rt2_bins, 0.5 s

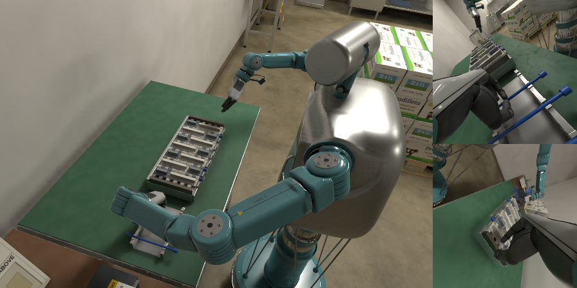R 441 -268 124, 42 0 -91, 0 100 0, 11, tips 16 29 124, 15 65 126, 6 44 74. L 495 276 25, -13 1 -99, -1 100 1, 0, tips 18 -36 106, 19 -53 107, 6 -43 73. Base. Camera 208 812 911, 17 -72 -67, -95 -30 8

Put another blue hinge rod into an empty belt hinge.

0 128 128 128 128 128 128 226 128 128 128 128 128 128 128 128 128 127 127 134 128 128 128 254 128 125 127 128 131 127 128 128 124 128 128 128
